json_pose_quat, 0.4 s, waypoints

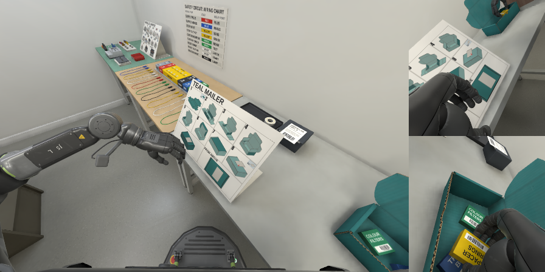R 43 -539 909, 0 0 -100, 99 15 0, 40, tips 15 18 124, 21 73 125, 4 73 125, -13 73 122, -28 69 109. L 340 114 967, 0 -26 -96, 0 96 -26, 38, tips 15 -20 124, 21 -73 125, 4 -73 125, -12 -73 121, -28 -75 109. Base. Camera 88 0 1382, 67 1 -74, 1 -100 0
{"right": {"position": [0.043, -0.539, 0.909], "rotation": [0.001, 0.653, 0.757, 0.002], "gripper": 0.040, "thumb": [0.015, 0.018, 0.124], "index": [0.021, 0.073, 0.125], "middle": [0.004, 0.073, 0.125], "ring": [-0.013, 0.073, 0.122], "little": [-0.028, 0.069, 0.109]}, "left": {"position": [0.340, 0.114, 0.967], "rotation": [0.001, 0.000, -0.991, 0.133], "gripper": 0.038, "thumb": [0.015, -0.020, 0.124], "index": [0.021, -0.073, 0.125], "middle": [0.004, -0.073, 0.125], "ring": [-0.012, -0.073, 0.121], "little": [-0.028, -0.075, 0.109]}, "base": [0.000, 0.000, 0.000]}

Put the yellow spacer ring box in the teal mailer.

{"right": {"position": [0.043, -0.540, 0.892], "rotation": [0.001, 0.654, 0.757, 0.001], "gripper": 0.025, "thumb": [0.016, 0.034, 0.121], "index": [0.021, 0.065, 0.123], "middle": [0.004, 0.069, 0.124], "ring": [-0.012, 0.070, 0.121], "little": [-0.027, 0.069, 0.109]}, "left": {"thumb": [0.015, -0.021, 0.124]}}
